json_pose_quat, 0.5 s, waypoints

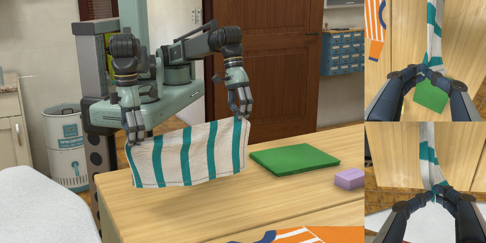R 306 -689 1044, 0 0 -100, 78 -62 0, 0, tips 0 7 141, 12 24 146, -12 24 146. L 530 -409 1044, 21 -24 -95, -75 59 -31, 0, tips 0 7 143, 12 -6 146, -12 -7 146. Camera 853 -1560 1404, -39 87 -30, 92 40 -4
{"right": {"position": [0.306, -0.689, 1.044], "rotation": [0.001, -0.901, -0.433, 0.002], "gripper": 0.000, "thumb": [0.000, 0.007, 0.141], "index": [0.012, 0.024, 0.146], "middle": [-0.012, 0.024, 0.146]}, "left": {"position": [0.530, -0.409, 1.044], "rotation": [0.044, -0.427, 0.890, -0.153], "gripper": 0.000, "thumb": [0.000, 0.007, 0.143], "index": [0.012, -0.006, 0.146], "middle": [-0.012, -0.007, 0.146]}}

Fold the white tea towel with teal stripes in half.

{"right": {"position": [0.305, -0.689, 0.993], "rotation": [0.002, -0.902, -0.431, -0.002], "thumb": [0.000, 0.019, 0.132], "index": [0.012, 0.009, 0.141], "middle": [-0.012, 0.009, 0.141]}, "left": {"position": [0.530, -0.409, 0.993], "thumb": [0.000, -0.009, 0.134], "index": [0.012, 0.008, 0.139], "middle": [-0.012, 0.009, 0.138]}}
